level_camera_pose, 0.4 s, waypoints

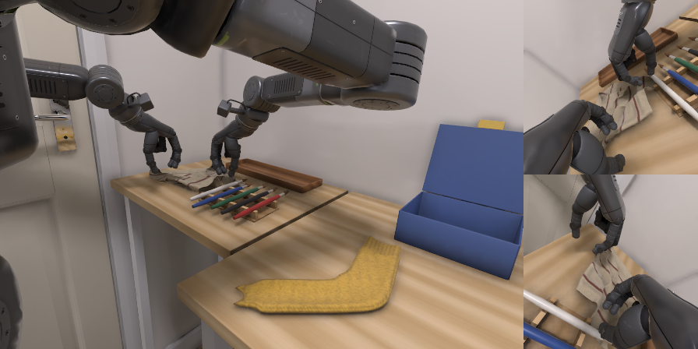R -85 220 722, 0 100 1, -77 0 64, 19, tips 15 30 124, 24 64 125, 7 64 125, -10 40 66, -22 39 59. L -240 206 705, 3 100 5, -56 6 -82, 38, tips 15 -20 125, 24 -73 126, 6 -74 126, -10 -40 66, -22 -39 60. Base. Camera 273, 1 30 95, 100 -3 0
R479555431500600501423500564019t500500500i500500500m500500500r500500500l500500500 L440552426503600505444506418038t500500500i500500500m500500500r500500500l500500500 B500500500

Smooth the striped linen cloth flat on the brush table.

R480557441500600501423500564019 L453556424506600507433509426038t500501500
